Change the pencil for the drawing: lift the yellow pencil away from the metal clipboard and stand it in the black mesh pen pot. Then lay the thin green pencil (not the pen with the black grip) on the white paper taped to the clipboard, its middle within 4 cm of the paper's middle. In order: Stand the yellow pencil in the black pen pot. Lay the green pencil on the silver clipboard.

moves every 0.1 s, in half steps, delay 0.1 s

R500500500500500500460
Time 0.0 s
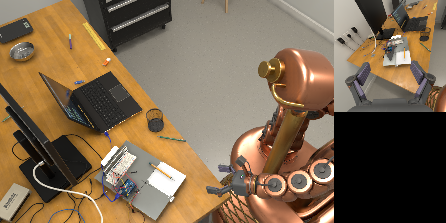C554 R526762367415540536548526584096e628708365

R502486491499498501460
R508462480497496503460
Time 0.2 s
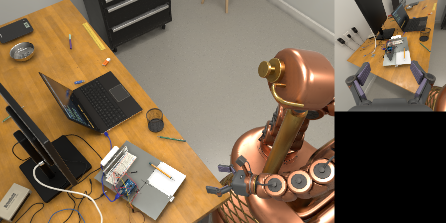C554 R526762367415540536548526584095e628708365

R513436468496494504460
R515418463495492506460
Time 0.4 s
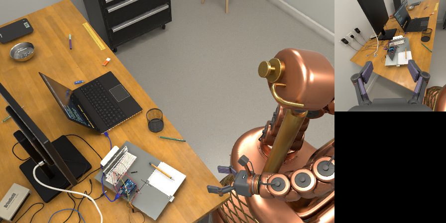C554 R527757364414539533546528584082e629706367

R518406457493492507460
R519402452493490507462
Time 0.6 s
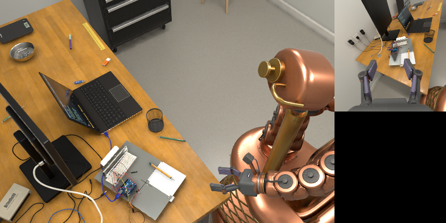C554 R529747359413539530542531585064e630701370

R519402455493490507500
R519398455495490509500
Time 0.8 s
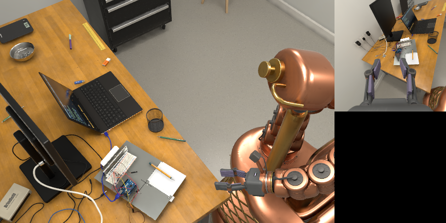C554 R532737354411538525539534586045e632696373

R519400455495490509500
R521400454493488510500
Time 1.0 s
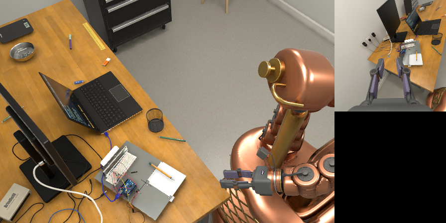C554 R534726349409536521535537586030e633692376

R522400455493488510500
R524400459493490510500
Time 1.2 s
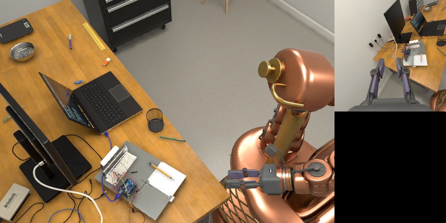C554 R537715344407534516530540586030e634688378

R524396459492488509500
R524398462492488509500
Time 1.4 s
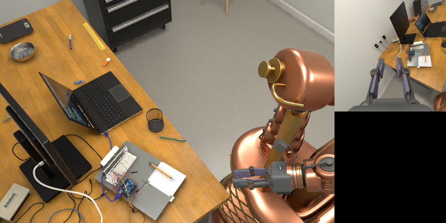C554 R539704340406532512526544586030e634684380

R525398466493488510500
R528396466492488512500
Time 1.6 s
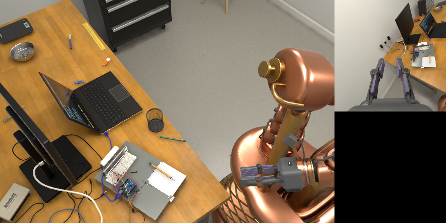C554 R542693336405530507521547586030e634680381

R529394475491488510500
R532394480491486510500
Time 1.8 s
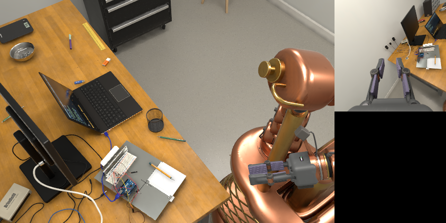C554 R546682333404527502515550585030e635677382

R532394486489486509500
R535394491489486509500
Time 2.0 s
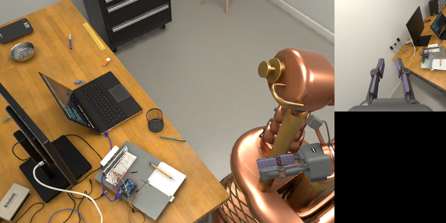C554 R549671331403524496510554584030e635674384

R534394499488486510500
R533396509488486510500
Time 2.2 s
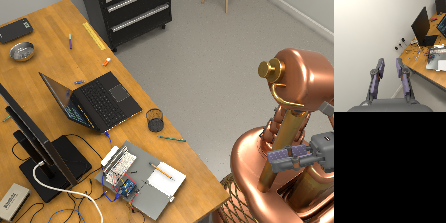C554 R553659330403522490504557582030e634671386

R530394517486484509500
R526394524485484508500
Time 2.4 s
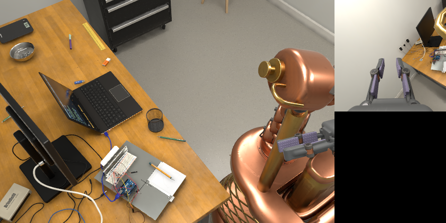C554 R557648331403518484499561579030e634668388

R517398538485484505500
R506404549486482503500
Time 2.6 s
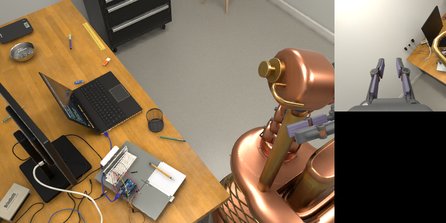C554 R559637335404515477493566575030e633665392

R490416567487482499500
R474432579488482495500
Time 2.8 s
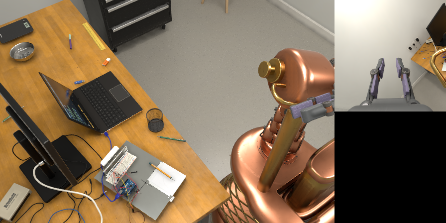C554 R560627341406514470488569571030e631661397

R454460583491484489500e452466581
R438486585494488483500e445472580
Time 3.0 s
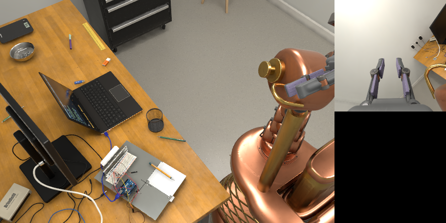C554 R556620349408516464486572567030e627657405

R430510579498492479500
R427528577501494479500
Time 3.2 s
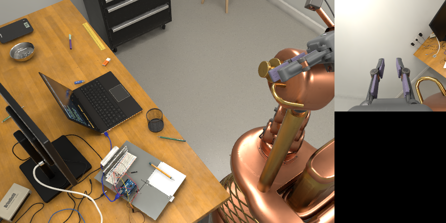C554 R549620358411522459488575566030e621654413

R428542575503496479500
R432552574505498477500
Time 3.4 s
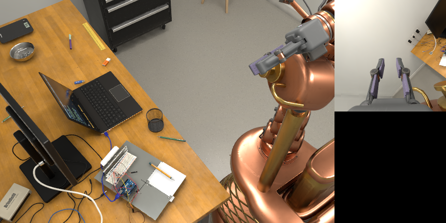C554 R541623366414529457492575566030e615653420

R435560565505498477500
R437566562505498477500
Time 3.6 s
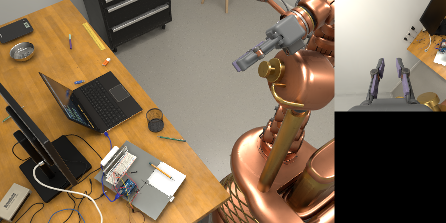C554 R533629373418537457498574567030e610652427

R440572562505500477500
R442578558506500479500
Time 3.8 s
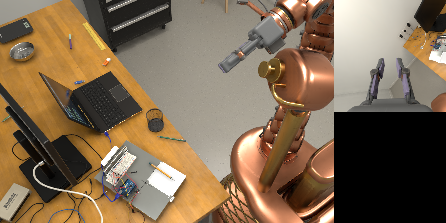C554 R527637380421544456503573568030e605653433

R444582552509500478500
R448584547509500478500
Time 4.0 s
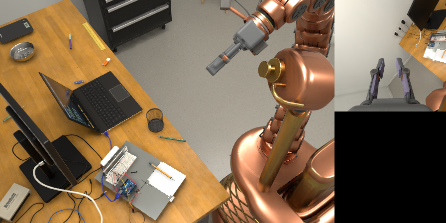C554 R520645386425551457508571569030e601654439

R451590542508502480500
R451594539509504481500
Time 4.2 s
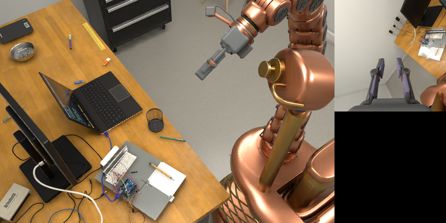C554 R514655390429557458514569571030e596656443

R455594534509504481500
R456596530511506483500
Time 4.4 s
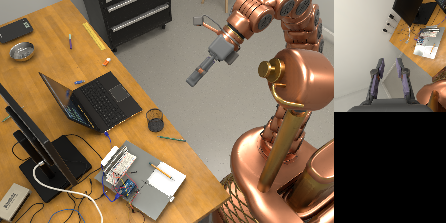C554 R509665394433563461519565573030e592658446

R457598526512508484500
R460598520512508487500
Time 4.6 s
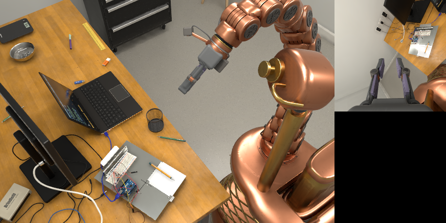C554 R504676397436569465525561575030e589660447

R461602519512508487500
R464602518512508487500
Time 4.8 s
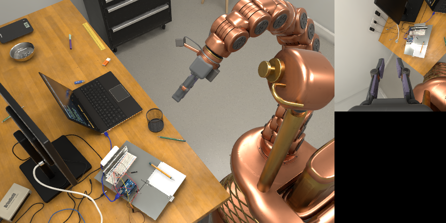C554 R500687399439573470529556577030e585663448

R464604516514508485500e459524492
R464602513514508488500e457524488
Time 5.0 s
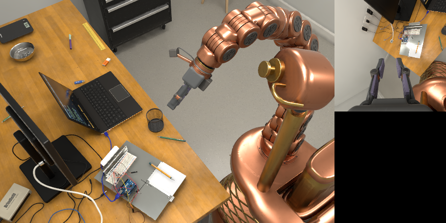C554 R496698401442578475534551579030e582665447

R465604511514508488500e457524482
R468604511514508488500
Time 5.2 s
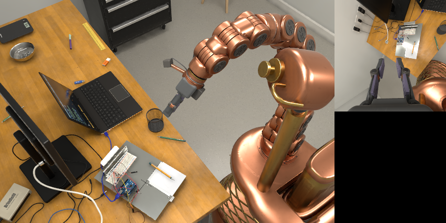C554 R492710402445581481539545580030e577668446

R468604511514508488500
R469606510514508488500
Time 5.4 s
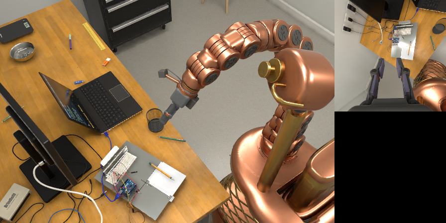C554 R488721403449585486543539581030e572671444

R471606511512508490500
R471606514512508490500
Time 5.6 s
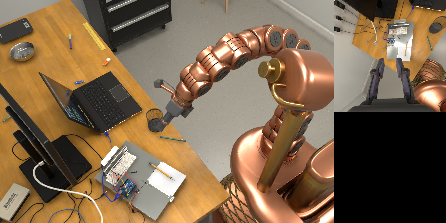C554 R485733404452587492547533582030e567673441

R472606512511506491500
R475606512511506491500
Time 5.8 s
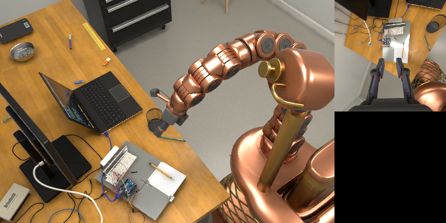C554 R482744406456590497550528582030e562676438

R475606512511506491500e442536474
R477606514509506490500
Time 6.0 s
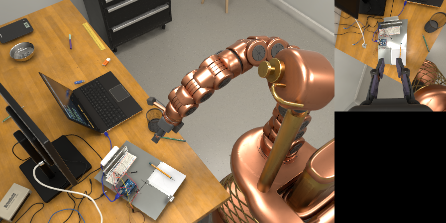C554 R479756407459591502553523582030e556680435

R478610515509506490500
R478606515510506493500
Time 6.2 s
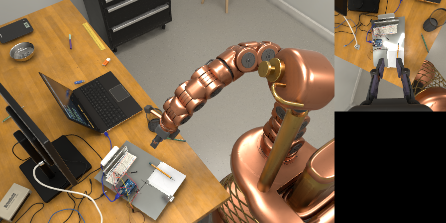C554 R477768408463593506555517581030e550684432

R479606514511506494500
R479606514511504494500
